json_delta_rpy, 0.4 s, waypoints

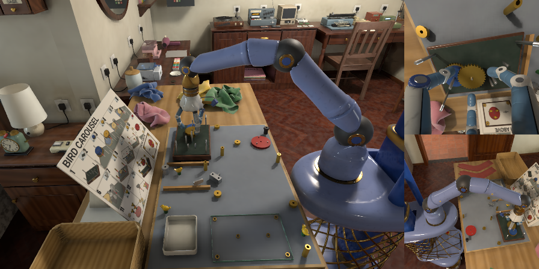R 596 -184 90, 1 -1 -100, 64 77 0, 68, tips 0 -43 147, 36 21 147, -36 21 147. Base. Camera 554 653 648, 0 -81 -58, -100 1 -3

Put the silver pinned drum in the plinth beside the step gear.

{"arm": {"position": {"x": 0.4, "y": -0.7, "z": 40.3}, "rotation": {"roll": 0.6, "pitch": 0.4, "yaw": 0.0}, "grip": 0.47, "thumb": {"thumb_x": 0.0, "thumb_y": 0.8, "thumb_z": 0.1}, "index": {"index_x": 0.3, "index_y": 0.8, "index_z": 0.0}, "middle": {"middle_x": 0.3, "middle_y": -0.3, "middle_z": 0.0}}, "base": {"forward": 0.3, "left": -0.1, "turn_left": 0.0}}
